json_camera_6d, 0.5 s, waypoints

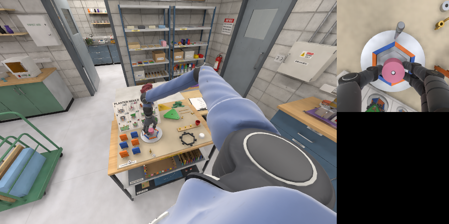R -164 174 1061, 0 76 65, -66 49 -58, 46, tips 0 -35 176, 15 33 178, -15 33 178. Base. Camera 1754, 0 -76 -65
{"arm": {"position": [-0.164, 0.174, 1.061], "rotation": [0.754, 0.427, -0.498, -0.656, 0.488, -0.575], "gripper": 0.046, "thumb": [0.000, -0.035, 0.176], "index": [0.015, 0.033, 0.178], "middle": [-0.015, 0.033, 0.178]}, "base": [0.000, 0.000, 0.000]}

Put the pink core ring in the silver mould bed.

{"arm": {"position": [-0.164, 0.184, 1.070], "rotation": [0.754, 0.421, -0.504, -0.656, 0.488, -0.575], "gripper": 0.045, "thumb": [0.000, -0.036, 0.177], "index": [0.015, 0.033, 0.178], "middle": [-0.015, 0.033, 0.178]}, "base": [0.000, 0.000, 0.000]}
